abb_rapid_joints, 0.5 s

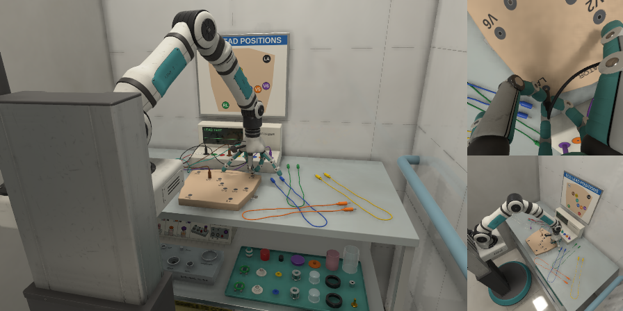R joints 22 47 92 0 41 -21, 598 -219 52, 0 0 -100, 100 -1 0, 15, tips 0 -10 130, 111 -36 130, 9 12 132, -12 18 141, -110 -36 130. Torso joints 753. Base. Camera -583 -430 570, 91 22 -35, 23 -97 -3
MoveAbsJ [22.1,46.8,92.0,-0.3,41.2,-21.3], vmax, fine, tool0;
g_MoveTo 14.9;
Set_thumb [0.0,-10.4,130.4];
Set_index [110.7,-35.8,129.9];
Set_middle [8.7,11.6,132.4];
Set_ring [-11.7,17.9,141.5];
Set_little [-110.0,-35.5,130.4];
Set_torso [753.1];
Set_base [0.0,0.0,0.0];

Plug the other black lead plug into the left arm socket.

MoveAbsJ [22.2,47.5,91.7,-0.3,40.9,-21.3], vmax, fine, tool0;
g_MoveTo 0.2;
Set_thumb [0.0,-2.4,123.3];
Set_index [111.9,-36.1,128.7];
Set_middle [3.9,-0.1,123.9];
Set_ring [-12.1,18.4,141.8];
Set_little [-111.5,-35.9,129.0];
Set_base [-0.1,0.0,0.0];
